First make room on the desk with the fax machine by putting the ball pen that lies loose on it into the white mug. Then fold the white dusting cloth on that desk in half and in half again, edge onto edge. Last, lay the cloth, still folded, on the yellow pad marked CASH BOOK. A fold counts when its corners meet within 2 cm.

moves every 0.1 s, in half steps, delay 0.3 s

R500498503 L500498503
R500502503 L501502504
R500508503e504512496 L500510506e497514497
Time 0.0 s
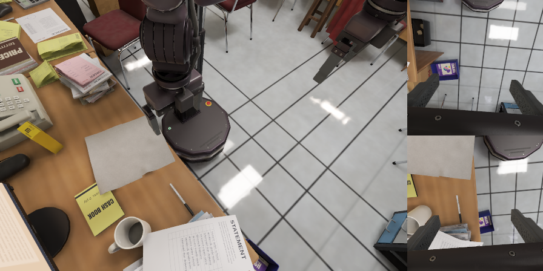C562 R489602317500600500577500564110e429495344 L579576339500600500577500564110e596497413

R500520503e503524497 L500522506e496526496
R500530503e504534499 L500530503e496536496
R500538503e504540496 L500538503e496542496
R499546504e504544493 L500548503e500548494
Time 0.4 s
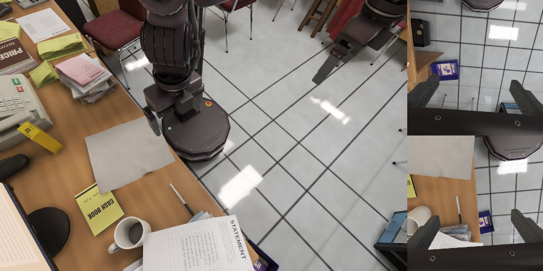C562 R489604317500600500577500564110e429498343 L579579340500600500577500564110e596499413

R499546504e504542493 L501548504e500546494
R500540503e506540494 L501542504e499542496
R500536503e504538496 L500536506e497540497
R499538504e504540496 L499536504e496542496
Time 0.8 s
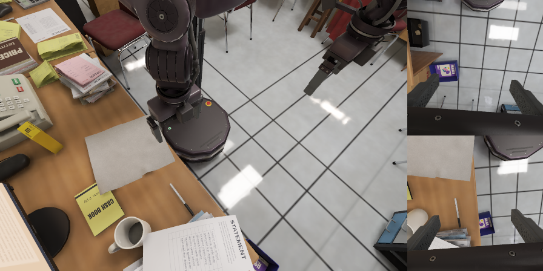C562 R489616317500600500577500564110e429507343 L579590339500600500577500564110e596509412

R499536504e503540497 L500536503e496540496
R500534503e504538499 L500536503e496540496
R500536503e504538499 L500536503e496540496
R500538503e504540496 L499540504e496542496
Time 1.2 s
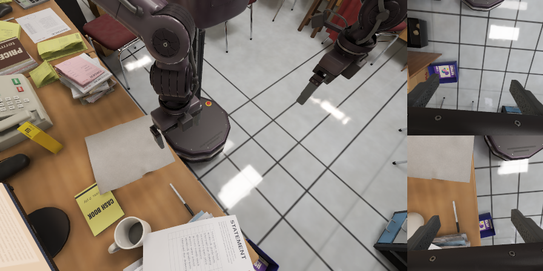C562 R488624317500600500577500564110e429516343 L579599340500600500577500564110e596518412

R500536503e503540497 L501538504e497542497
R500536503e503540497 L501538504e497542497
R500538503e503540497 L500536503e496542496
R500540503e504540496 L500540503e497544494
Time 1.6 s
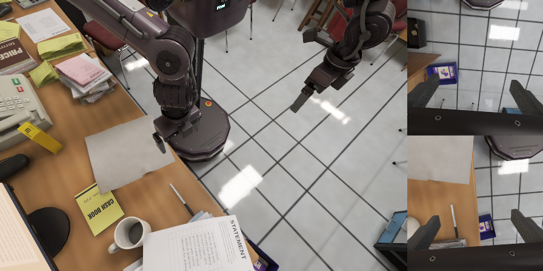C562 R489633317500600500577500564110e429524343 L579608340500600500577500564110e596526412

R500538503e503540497 L499538504e497542497
R500536503e501540499 L499538504e497542497
R499536504e503540497 L500538503e496542496
R499536504e503538497 L501538504e496540496
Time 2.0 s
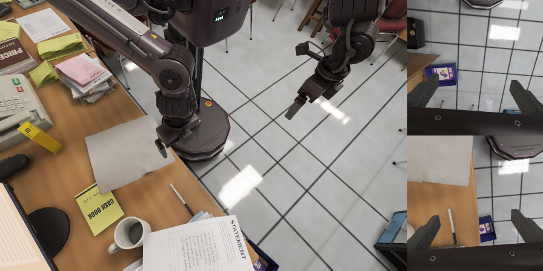C562 R489641317500600500577500564110e429533343 L579616340500600500577500564110e596535412

R500534503e504538499 L501534504e496540496
R500528503e503536503 L500528503e494538497
R500518503e501526501 L500518503e494526497
Re503512500 Le494512497
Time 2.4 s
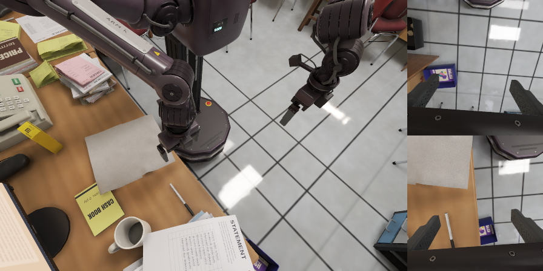C562 R489649317500600500577500564110e429542343 L579624340500600500577500564110e596544412

hold
hold
hold
hold
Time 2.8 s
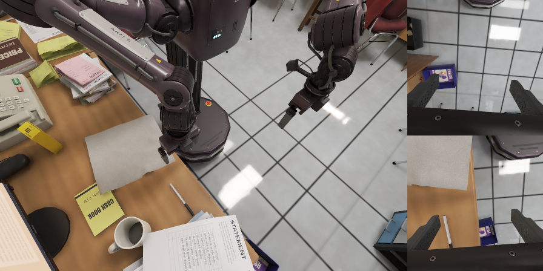C562 R489652317500600500577500564110e429545344 L579626340500600500577500564110e595547413

R490506479483500486460e468510522
R481512456467500473460e445502550
R478512451462500468460e460478564
R477510446459500465500e476470561
R477512441456500462460e474490550
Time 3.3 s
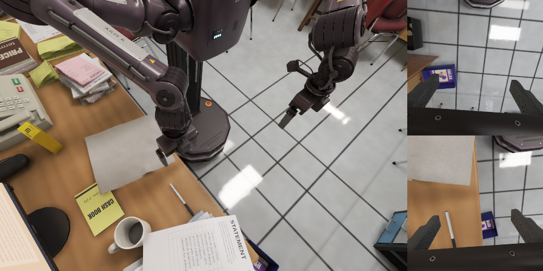C562 R486654310513598485576500565109e422546349 L579626340500600500577500564110e596547413

R475516437454500461460e468516530
R477528449463500469471
R484544473479500485500
R493538493491500494500
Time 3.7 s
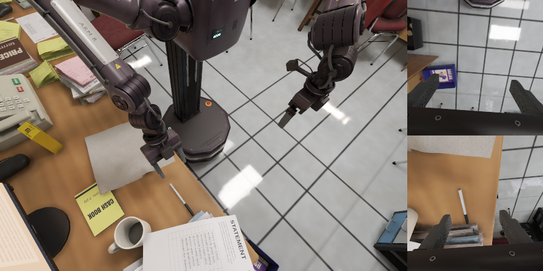C562 R482657299536584459576499565060e416543361 L579626340500600500577500564110e596547413

R500518503
hold
hold
hold
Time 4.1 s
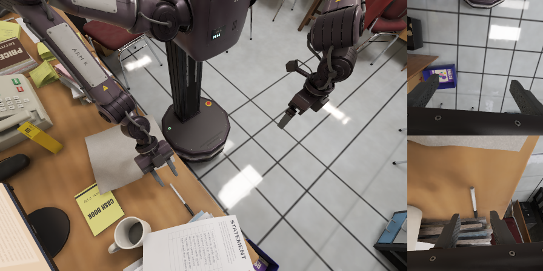C562 R480664295541577451576500565045e414550357 L579627339500600500577500564110e596547413

R499498501
R500502500
R506518494
R510536490
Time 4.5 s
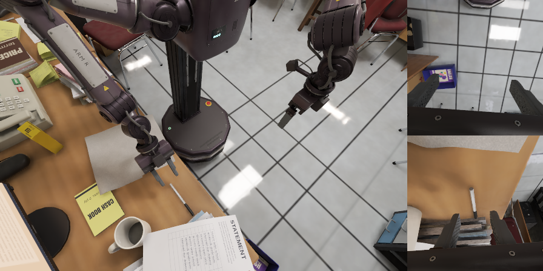C562 R480664295541577451576500565045e414550357 L579626340500600500577500564110e596547413

R511546486
R510546487
R506538494
R503526500
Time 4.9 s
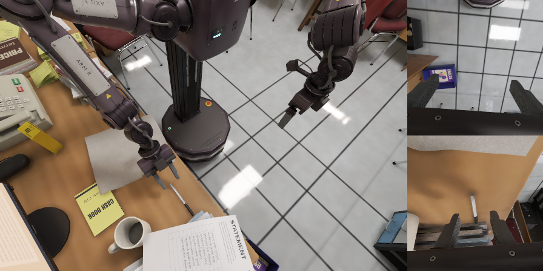C562 R481671292541577451576500565045e413557352 L579626340500600500577500564110e596547413

R500512503
hold
hold
hold
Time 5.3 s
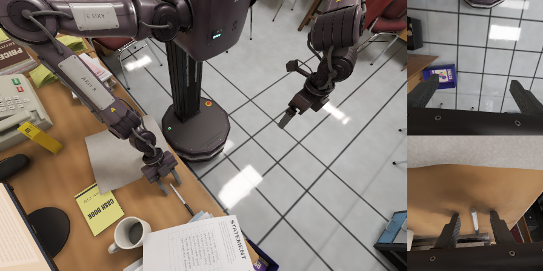C562 R482677291542577451576500565045e413563349 L579626340500600500577500564110e596547413

R500500500500500500494
hold
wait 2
R501500501500500500494
hold
